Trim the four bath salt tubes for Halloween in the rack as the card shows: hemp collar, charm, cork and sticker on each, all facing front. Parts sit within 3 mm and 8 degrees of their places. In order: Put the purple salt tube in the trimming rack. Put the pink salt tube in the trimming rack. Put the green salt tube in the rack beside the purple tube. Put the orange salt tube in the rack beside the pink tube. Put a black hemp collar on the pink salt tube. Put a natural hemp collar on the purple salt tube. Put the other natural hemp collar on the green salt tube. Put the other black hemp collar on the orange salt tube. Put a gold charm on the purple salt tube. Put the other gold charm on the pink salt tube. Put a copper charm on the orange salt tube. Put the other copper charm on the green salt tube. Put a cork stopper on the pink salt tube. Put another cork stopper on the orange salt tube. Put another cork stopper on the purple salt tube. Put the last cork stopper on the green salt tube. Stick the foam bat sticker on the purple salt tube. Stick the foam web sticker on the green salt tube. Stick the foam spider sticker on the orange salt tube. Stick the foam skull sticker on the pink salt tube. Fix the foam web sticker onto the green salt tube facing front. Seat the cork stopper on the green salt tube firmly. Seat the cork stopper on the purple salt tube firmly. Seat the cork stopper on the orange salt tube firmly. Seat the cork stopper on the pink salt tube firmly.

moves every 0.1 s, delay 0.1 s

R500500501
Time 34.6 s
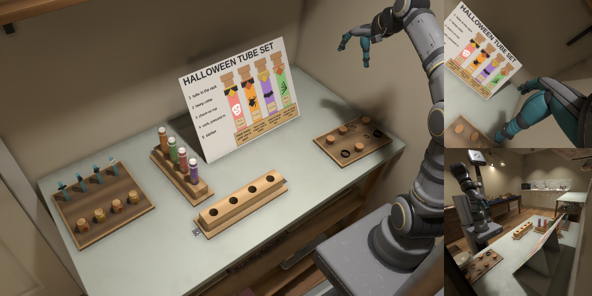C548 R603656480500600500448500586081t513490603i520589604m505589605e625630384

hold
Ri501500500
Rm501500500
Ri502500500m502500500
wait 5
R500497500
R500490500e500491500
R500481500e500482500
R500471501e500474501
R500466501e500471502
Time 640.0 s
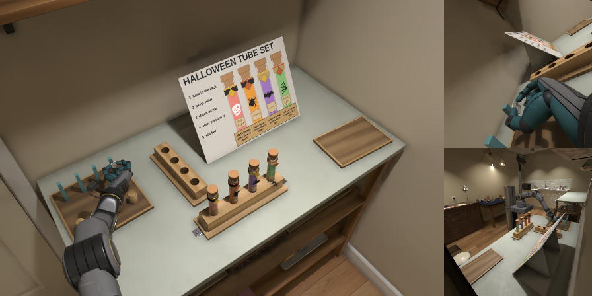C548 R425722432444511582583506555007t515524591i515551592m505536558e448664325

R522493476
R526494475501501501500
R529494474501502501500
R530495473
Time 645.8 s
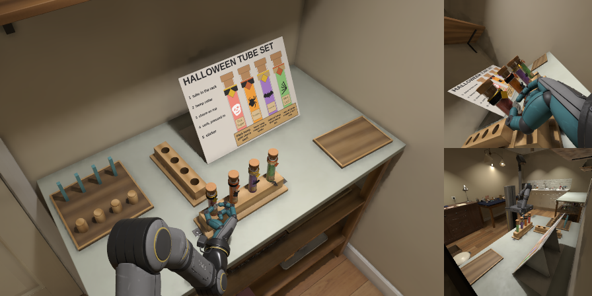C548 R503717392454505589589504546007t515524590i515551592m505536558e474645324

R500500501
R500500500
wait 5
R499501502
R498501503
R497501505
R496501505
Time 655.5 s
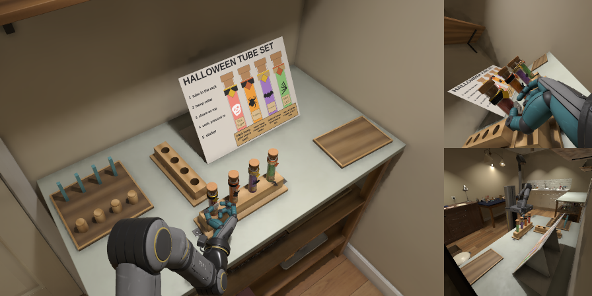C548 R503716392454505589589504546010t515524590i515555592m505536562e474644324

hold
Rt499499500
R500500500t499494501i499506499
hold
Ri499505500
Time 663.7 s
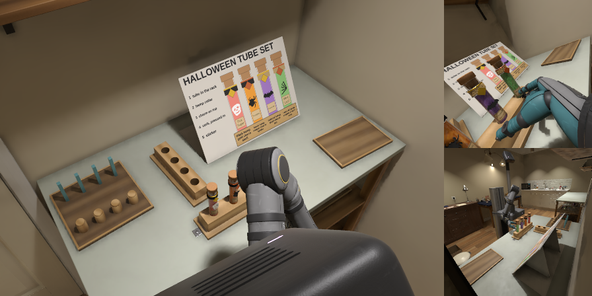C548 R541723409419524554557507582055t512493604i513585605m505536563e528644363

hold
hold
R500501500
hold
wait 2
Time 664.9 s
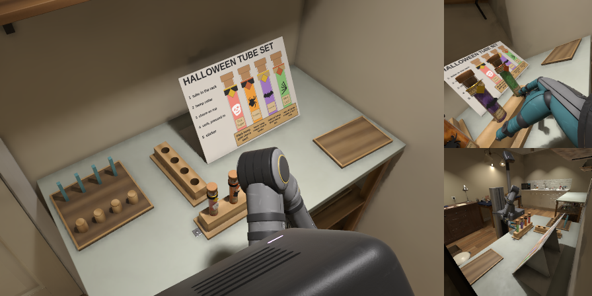C548 R541724409419524554557507582055t512493604i513585605m505536563e528645364

hold
R500503500
hold
R500502500
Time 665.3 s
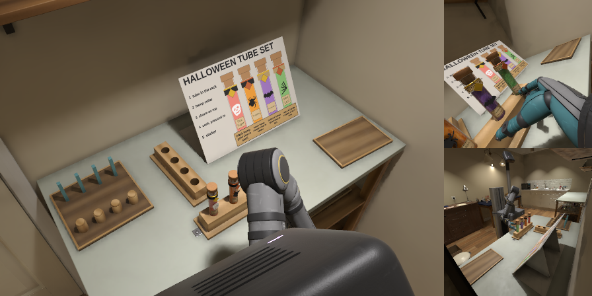C548 R541725409419524554557507582055t512493604i513585605m505536563e528646364

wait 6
Ri498500500
hold
hold
R500499501
hold
R500498500
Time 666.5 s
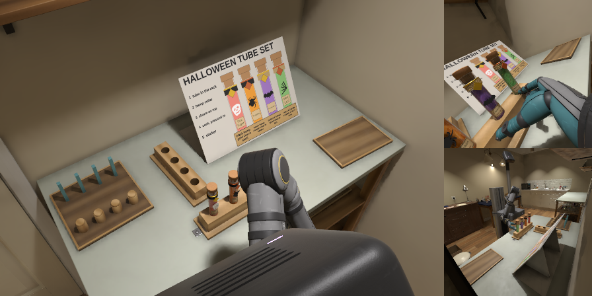C548 R541726409419524554557506582055t512493604i513585605m505536563e528647365

R501498499i498501499
R501497499
R502495498
R502494498
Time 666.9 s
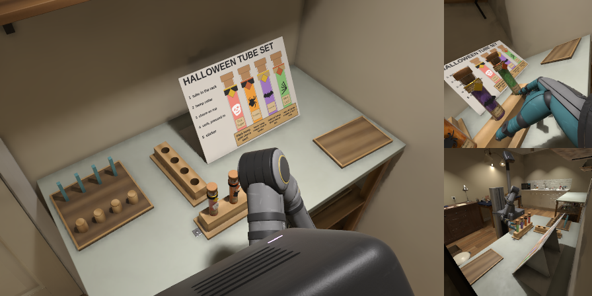C548 R541725408419524554557507582054t512493604i512584605m505536563e528646364

R502494497i500503499
R502494497i501504498
R502495497
Ri501505498
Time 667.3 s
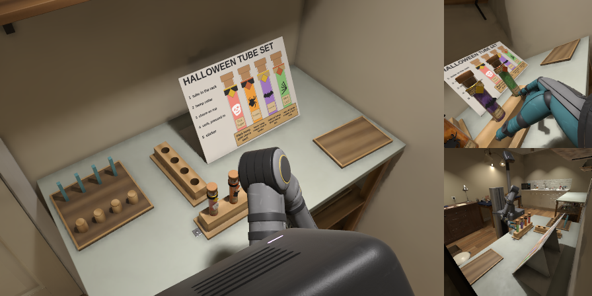C548 R542724408419524554557507582053t512494604i511583606m505536563e528645363

Ri501505498
Ri501505498
Ri501505498
Ri500505497
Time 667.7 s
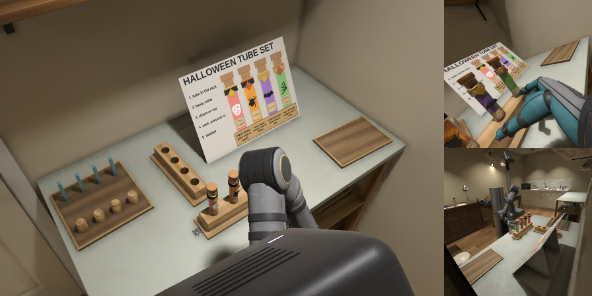C548 R542723407419524554557507582054t512494604i513584605m505536563e529644363

Ri500505497
Ri500505497
Ri500505497
Ri500505497
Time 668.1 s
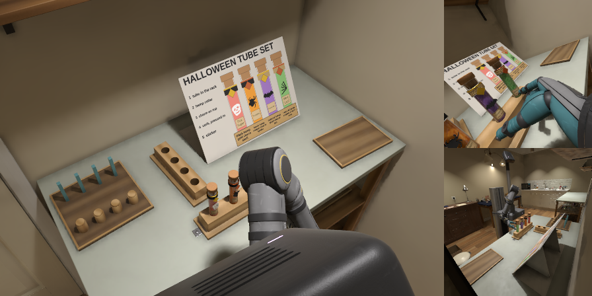C548 R542723407419524554557507582055t512494604i513585605m505536563e529644363

Ri500505497
Ri500505497
R502499500499500499500i500505497
R504498499498499496500i500504497
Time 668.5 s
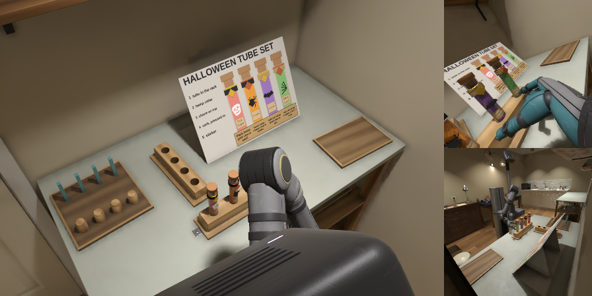C548 R542723407419524554557507582056t512494604i513588604m505536563e529644363

R507498499496498494500i500504497
R509498500495497492500
R510498500494497491500i500503498
R511498501494497490500i500503498
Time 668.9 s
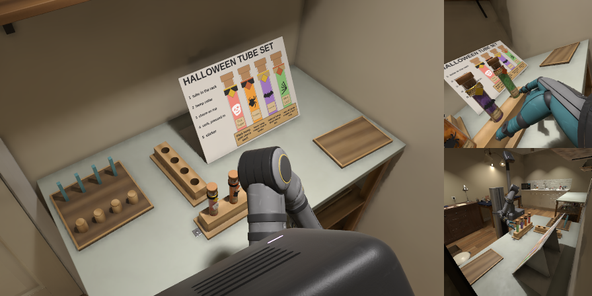C548 R544723407420530552556506583056t512494604i513589604m505536563e528642362

R512497501494497489500i500503498
R512497501494496489500i500503498
R512497500493495489500i500503498
R512497500493495488500i500503498
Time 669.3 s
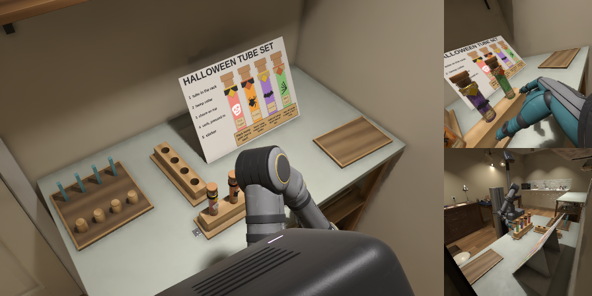C548 R548722407422541547554506584056t512494604i513588604m505536563e527640360

R512497500493495487500i499503498e491494495
R512498501493495486500
R513498502493495486500i500503498
R514499504493494485500i500503498
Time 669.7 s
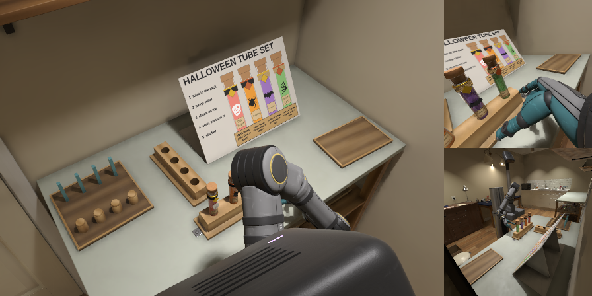C548 R551722406425552540550505586056t512494604i512588604m505536563e525638359

R515498505493493484500i500503498
R516499505493493483500i500503498
R516499506493492483500i500504498
R516500506493492482500i501504498
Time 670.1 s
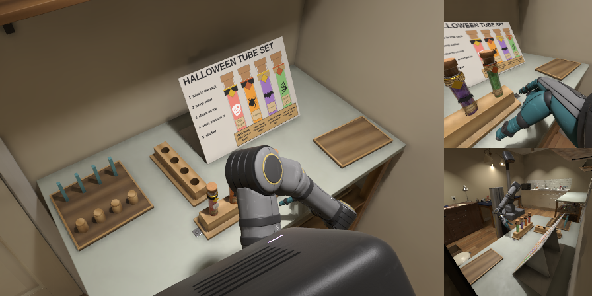C548 R555722407432566531545504589056t512494604i512588604m505536563e522637358

R516501507493491481500i501504498
R517502508493491480500i501504498e489508503
R518502509494491480500i500503498e489510504
R518503510494490479500i500503498
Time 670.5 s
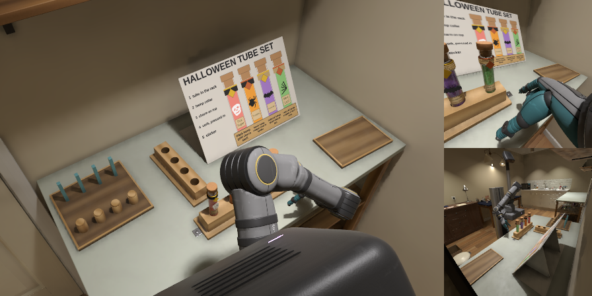C548 R561723408443580521538503592056t512494604i513588604m505536563e520638358

R516503510495490479500i500503498
R515504510495489478500i500503498
R513505510495490478500i500504498
R514505510495490478500i500504498
